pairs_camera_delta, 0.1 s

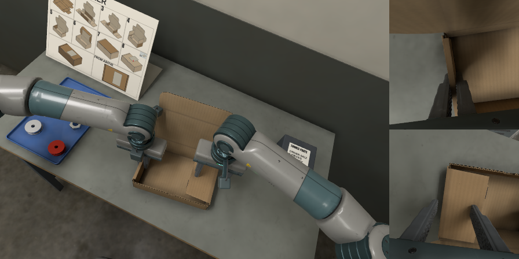R 45 139 753, -15 49 86, -95 -30 1, 64. L -164 108 810, -15 48 86, 95 31 -1, 9. Camera 806, 14 -49 -86

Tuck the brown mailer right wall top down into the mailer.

R: position x=-2 y=+6 z=+10 rotation rx=+0.0 ry=+0.2 rz=-0.1 grip=+1 | L: position x=-1 y=+3 z=+6 rotation rx=-0.2 ry=-0.2 rz=+0.0 grip=-7
